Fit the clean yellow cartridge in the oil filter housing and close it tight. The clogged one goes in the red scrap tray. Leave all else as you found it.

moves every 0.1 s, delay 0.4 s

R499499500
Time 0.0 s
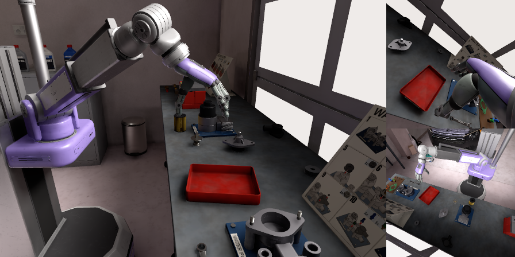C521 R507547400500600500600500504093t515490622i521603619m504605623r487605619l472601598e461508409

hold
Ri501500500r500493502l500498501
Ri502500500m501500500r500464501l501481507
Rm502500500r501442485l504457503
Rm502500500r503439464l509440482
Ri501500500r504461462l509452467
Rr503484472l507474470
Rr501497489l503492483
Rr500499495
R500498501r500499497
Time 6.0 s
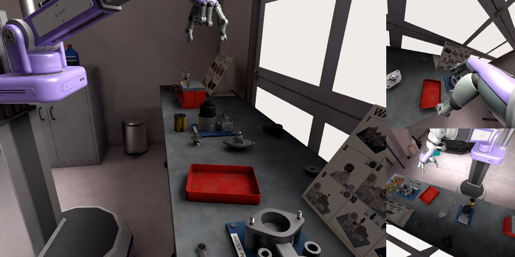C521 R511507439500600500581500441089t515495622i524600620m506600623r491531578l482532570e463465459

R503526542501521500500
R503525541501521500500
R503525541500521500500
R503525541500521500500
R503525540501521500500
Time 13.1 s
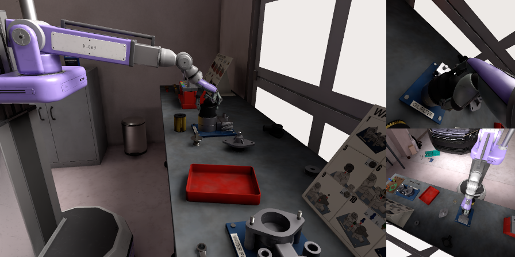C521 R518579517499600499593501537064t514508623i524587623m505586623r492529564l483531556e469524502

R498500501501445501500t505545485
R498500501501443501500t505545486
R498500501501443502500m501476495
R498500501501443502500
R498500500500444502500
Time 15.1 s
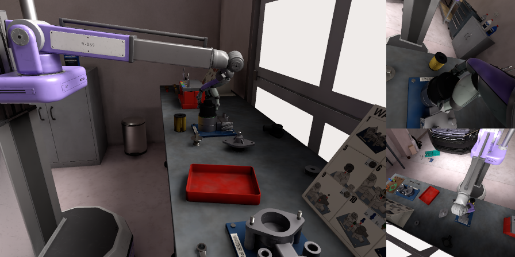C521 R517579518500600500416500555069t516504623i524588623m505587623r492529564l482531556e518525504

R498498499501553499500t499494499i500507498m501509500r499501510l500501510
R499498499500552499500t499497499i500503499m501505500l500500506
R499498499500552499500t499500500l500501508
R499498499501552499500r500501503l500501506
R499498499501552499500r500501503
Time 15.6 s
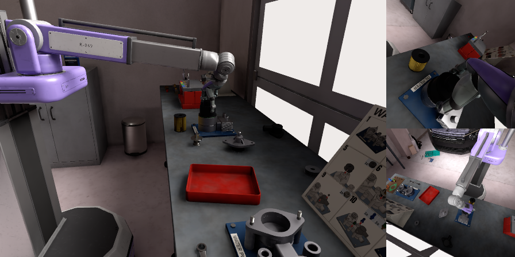C521 R517580518499600499478500598082t516498622i523597621m506595623r492529569l483531561e502525491

R499499499500552499500r500501502
R499499500499552499500l500501502
R499499500499552498500
R499498500499552498500
R499498499500550498500
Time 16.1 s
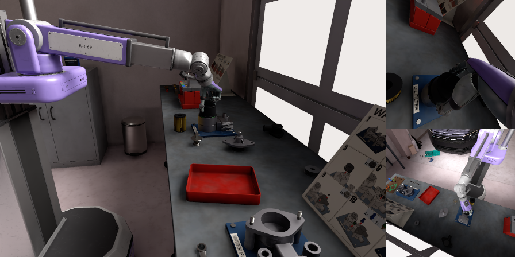C521 R518579518498600500567501574084t515498622i523597621m506597623r492531577l482532569e478525493

R500498499499550498500
R500498500499551499500
R500498500499552499500
R500498499499553499500
R500498499499552500500
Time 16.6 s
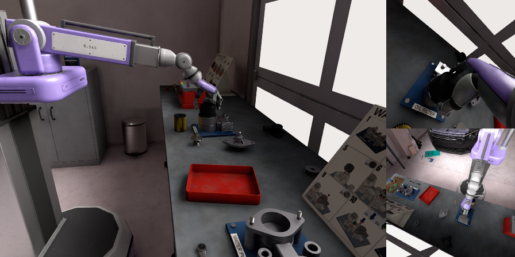C521 R517580517499600501600501491084t515498622i523597621m506597623r492532578l482532570e465525511

R500498499499552500500
R500499499498553501500
R499499499499552501500
R499499499499552501500
R499498499499552501500
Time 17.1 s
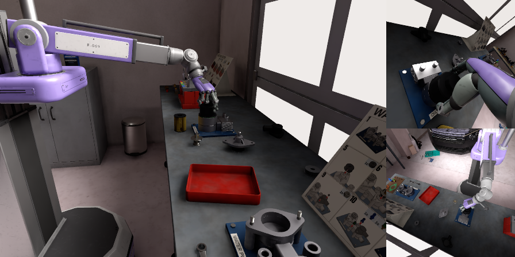C521 R517579517501600502551501414084t515498622i523597621m506597623r492532578l482532570e476525530

R500498499500551501500
R499498499500543501500
R499498499500533502500
R499498499500520501500
hold
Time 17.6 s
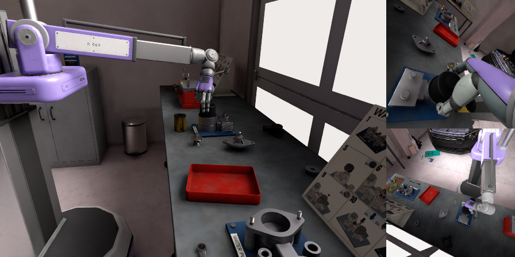C521 R517579517501600500459501409084t515498622i523597621m506597623r492532578l482532570e501525536

hold
hold
Rt500503500i500487502m500497500
Rt500506500m500494500
Rt500509500m500491500
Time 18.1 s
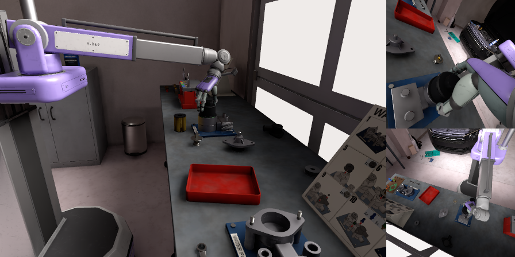C521 R517579517500600500433500426084t515498622i523597621m506597623r492532578l482532570e509526534

Rt500511500i500496501m500490500
Ri500492501m500497500r500499499l501500500
Rt501525498i499481500m500490499r500499496l501499497
Rt503543490i498470497m500481496l501499496
Rt504548487i497469497m500478496r500499496l502499496
R499499499500495500500t504550484i497467495m500476494r500499496l502500496
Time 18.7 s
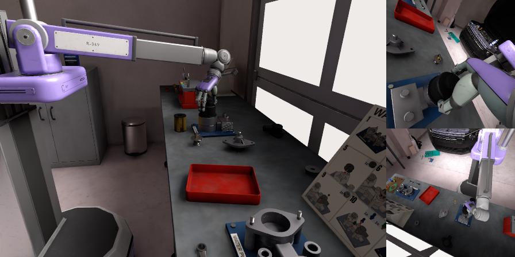C521 R517579517500600500433500426068t515505622i524589623m506588623r492532578l482532570e509525534

R499499499500484500500t504546486i497469495m500478495r500499496l501500496
R499500499500471501500t504542489i498472497m500481497r500499496l501499496
R500499500500459500500t504536492i498476498m499485498r500499496l500499496
R500499500499451500500t503528495i498480499m500489499r500499496l501500496
R500500500499448500500t503519497i498483499m500492499r500499496
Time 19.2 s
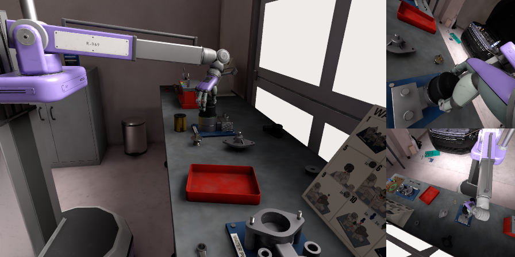C521 R517579517501600500441501419064t514507623i524585623m506585623r492530573l484531563e506525534

R500500500499447500500t502514498i498486500m500495499r500499496l500500498
R500500500499448499500t502511499i498487500m500496500r500500496l500500498
R500499500500448499500t502509499
R500499500500448499500t502513499i499485500m501494500r500500497l500501500
R499500500500447499500t502519498i499482500m501491499r500501497
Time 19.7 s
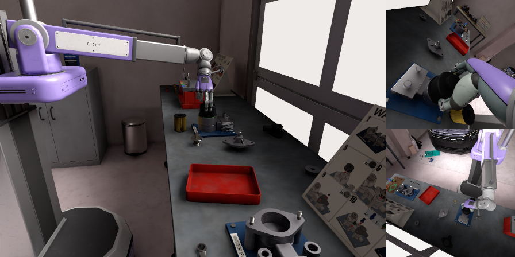C521 R517579517499600500522501402065t515507623i524587622m506587623r492528567l484531558e485525535

R499500501501448499500t503522498i499481500
R499500501501449499500t503523497m500490498
R499500501501449499500t504525497i499480499m500489499
R498500501501449500500t504527496i498478499m500488499
R498500500501449500500t505528496
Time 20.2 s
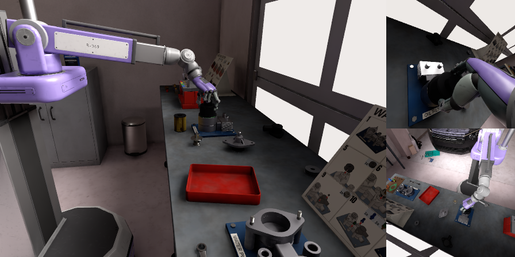C521 R518579517499600500592501461065t514506622i524587623m506587623r492529564l483531556e467524518

R498500500501449500500
R498500501501448500500t505527496i499479499
R498500501502447501500
R498500500502448501500t504526496i499480499m501490498
R498500500501448501500t504525497i499481499m501491499
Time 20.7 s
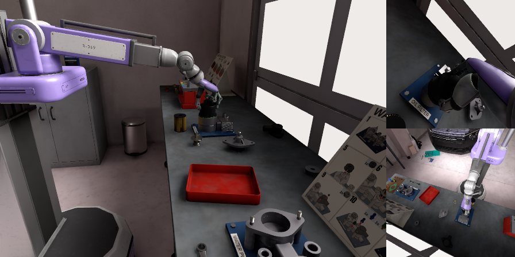C521 R518579517500600499587501550065t515507622i523586623m505586623r492529564l483531556e471524499

R498500500501448501500t504524497i499482499m501492499
R498500500501447501500t504523497
R498500500500447501500t503521497i499484499m501493499
R498500500500447501500t503520498i499484500
R498500500500448502500t502519498i499485500m500494500
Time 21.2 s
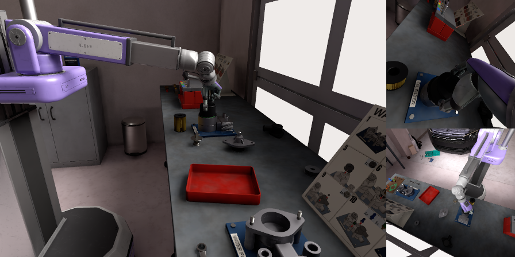C521 R518579518501600499510500599065t515506623i523586623m506586623r492529564l483531556e493524490

R498500499500452502500t502518498m500496500
R498500499500460501500t501518498
R498499499500471501500m501495499
R498500499499486501500t500520498
hold
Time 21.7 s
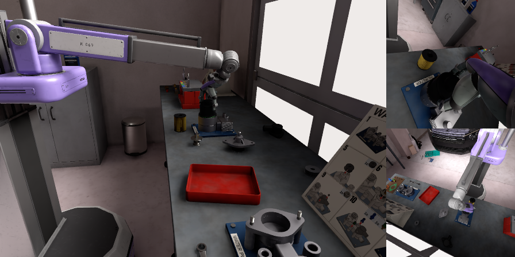C521 R517578518501600500426500567065t516505623i523586623m506586623r492529564l483531556e515525500

hold
R499500499500501501500t501517499i499487500
R499500499500503500500t500507500i500495500m500498500r500500499
R499500499500504500500t501500500i499500500m499500500r500500501l500500501
R499500499501505500500t501499500i500501500m500501500r499500500l499500500
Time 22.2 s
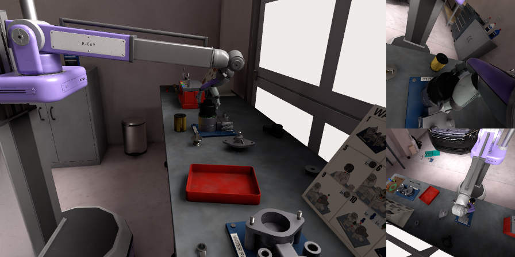C521 R517578518500600500411500546065t516505623i523586623m506586623r492529564l483531556e518525506

R499500500501511500500r500500499l500500499
R499500500500520500500t501499500i500501500m500501500r500500499l501500500
R499500499500535500500t501498500i499502500m500502500l501500500
R499499499500548500500t501495499i499507499m500506500r500500503l500500503
R498498499501555500500t500493499i500510498m500509500r500499506l500500505
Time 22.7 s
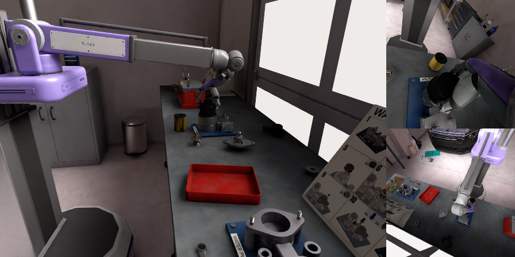C521 R517579518500600500416500555069t515503623i524588623m506587623r492529564l482531556e517525503

R499498499501557499500t499496500i501507499r499501509l500500506
R499499499501557499500t499499500i501502500r499501507l500501508
R499499499501556499500t499501500r499502507l499501507
R499498499500557499500r500502505l499501506
R499498499500557498500t500501500r500501503l500501503
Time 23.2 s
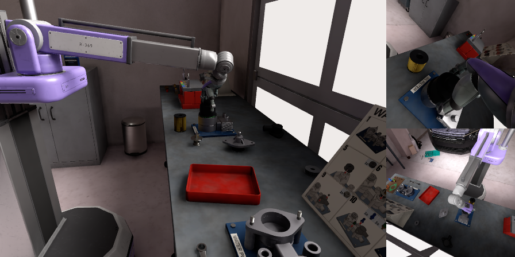C521 R517579518499600499484501599084t516497622i523597621m506595623r492529570l483531560e501525491

R499498499500557498500r500501502l500500504
R499499499500556498500
R500498500500554498500l500500501
R500498500499552499500l500500501
R500498500499553499500
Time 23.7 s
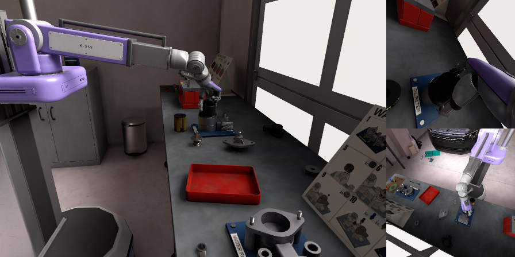C521 R517579517498600500577501564083t515498622i524596621m506597623r492531577l482532569e474524495

R500498500499554499500
R500498499499555498500
R500498499498556499500
R500498499498556500500
R500498499499558500500
